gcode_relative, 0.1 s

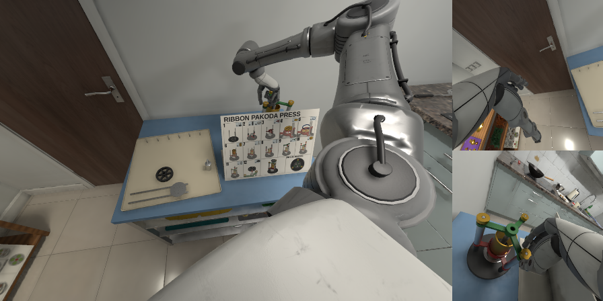R 538 -577 223, 0 -1 -100, -76 -64 0, 25, tips 15 29 134, 26 72 135, 7 70 135, -11 47 60. L 583 314 465, 0 0 -100, -100 0 0, 104, tips 9 10 133, 25 -112 135, 7 -113 135, -11 -113 131. Base. Head -35 50. Camera 118 -44 642, 52 -37 -77, -57 -82 0

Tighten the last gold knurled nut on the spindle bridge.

T1 G91 G1 X-0.3 Y-0.3 Z-0.1 A0.0 B0.0 C-2.5 S35.4
T1 M100 (middle) 0.0 1.1 0.0
T1 M100 (ring) 0.0 -0.1 2.2
